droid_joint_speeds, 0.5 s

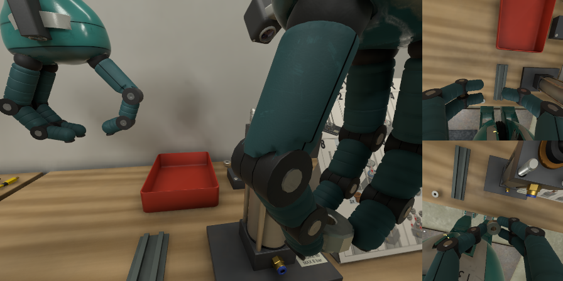R joints 124 56 -98 136 -70 64 -10, 263 -87 175, 0 0 -100, 28 -96 0, 15, tips 0 -17 145, 12 15 147, -12 16 146. L joints 97 56 -74 108 -78 85 -16, 418 104 185, 2 -8 -100, 2 -100 8, 27, tips 0 22 129, 12 -21 131, -12 -21 130. Torso joints 488. Base. Head -9 17. Camera 200 -14 241, 94 -14 -30, -15 -99 0

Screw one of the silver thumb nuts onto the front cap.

[0.17, 0.22, 0.14, -0.40, 0.42, 0.41, -0.30, 0.99, 0.000, 0.000, 0.000, 0.000, 0.000, 0.000, 0.000, 0.000, 0.000, -0.01, -0.01, 0.00, -0.01, 0.00, 0.00, -0.01, 0.79, 0.000, 0.000, 0.000, 0.000, 0.000, 0.000, 0.000, 0.000, 0.000, 0.002, 0.000, 0.000, 0.000, 0.00, 0.00]
